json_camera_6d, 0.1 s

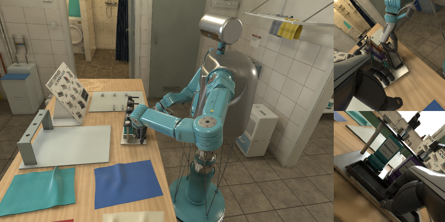R -131 90 1255, -27 85 46, -95 -17 -26, 0, tips 15 39 124, 20 53 126, 5 53 125. L -125 131 997, -7 86 50, 22 50 -84, 38, tips 15 -20 124, 24 -73 125, 6 -73 125. Base. Camera 740, 8 -87 -49
{"right": {"position": [-0.131, 0.090, 1.255], "rotation": [0.143, 0.504, -0.852, -0.951, -0.168, -0.259], "gripper": 0.000, "thumb": [0.015, 0.039, 0.124], "index": [0.020, 0.053, 0.126], "middle": [0.005, 0.053, 0.125]}, "left": {"position": [-0.125, 0.131, 0.997], "rotation": [0.972, -0.050, 0.229, 0.223, 0.502, -0.836], "gripper": 0.038, "thumb": [0.015, -0.020, 0.124], "index": [0.024, -0.073, 0.125], "middle": [0.006, -0.073, 0.125]}, "base": [0.000, 0.000, 0.000]}

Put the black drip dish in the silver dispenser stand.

{"right": {"position": [-0.131, 0.092, 1.257], "rotation": [0.143, 0.505, -0.851, -0.952, -0.165, -0.258], "gripper": 0.002, "thumb": [0.015, 0.037, 0.124], "index": [0.020, 0.054, 0.126], "middle": [0.005, 0.054, 0.125]}, "left": {"position": [-0.125, 0.131, 0.997], "rotation": [0.972, -0.050, 0.229, 0.223, 0.502, -0.836], "gripper": 0.038, "thumb": [0.015, -0.020, 0.124], "index": [0.023, -0.073, 0.125], "middle": [0.006, -0.073, 0.125]}, "base": [0.000, 0.000, 0.000]}
